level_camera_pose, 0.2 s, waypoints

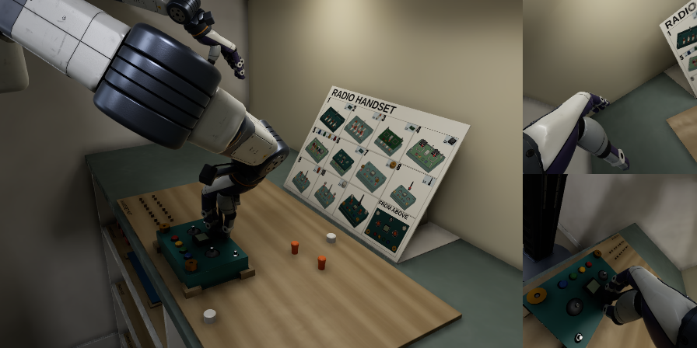R -81 443 753, 0 100 -1, -68 1 73, 11, tips 15 33 124, 24 59 125, 6 60 125, -10 41 59, -21 40 53. L -108 241 1271, 0 100 0, -82 0 -57, 96, tips 15 12 123, 21 -106 124, 4 -106 125, -13 -106 122, -28 -104 102. Base. Camera 509, 0 39 92, 100 0 0
R480611438500600499432501573011t500500500i500500500m500500500r500500500l500500500 L473560568500600500418500443096t500500500i500500500m500500500r500500500l500500500 B500500500

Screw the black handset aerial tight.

R480611438500600500470500596000t501512497i499495498m501495498r500501498l500500499
